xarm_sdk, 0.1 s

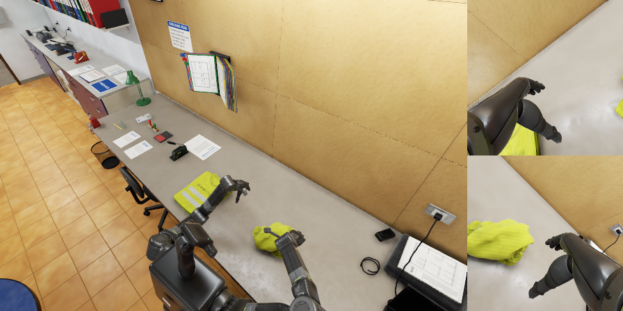R 474 -246 220, -1 0 -100, 100 0 -1, 96, tips 15 -12 123, 21 106 124, 4 106 125, -13 107 122, -28 104 102. L 609 147 181, 0 0 -100, -100 0 0, 96, tips 15 12 123, 21 -106 124, 4 -106 125, -13 -107 122, -28 -104 102. Base. Camera -106 -433 1359, 55 49 -68, 62 -78 -6
right.set_servo_cartesian([474.1, -245.6, 220.1, -179.4, 0.3, 90.1])
right.set_gripper_position(850)
right.move_thumb(15.0, -12.0, 123.1)
right.move_index(21.1, 105.7, 124.2)
right.move_middle(3.9, 106.2, 125.3)
right.move_ring(-12.5, 106.7, 121.6)
right.move_little(-28.2, 104.4, 102.2)
left.set_servo_cartesian([608.9, 146.6, 181.3, 179.8, 0.1, -89.9])
left.set_gripper_position(850)
left.move_thumb(15.0, 12.0, 123.1)
left.move_index(21.1, -105.7, 124.2)
left.move_middle(4.0, -106.2, 125.3)
left.move_ring(-12.6, -106.9, 121.5)
left.move_little(-28.2, -104.4, 102.2)
base.move(0.0, 0.0, 0.0)

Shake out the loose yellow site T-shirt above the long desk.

right.set_servo_cartesian([511.2, -218.7, 204.6, -179.9, -0.1, 90.0])
right.move_thumb(14.9, -11.9, 123.1)
left.set_servo_cartesian([608.7, 146.1, 181.9, 179.9, 0.1, -90.0])
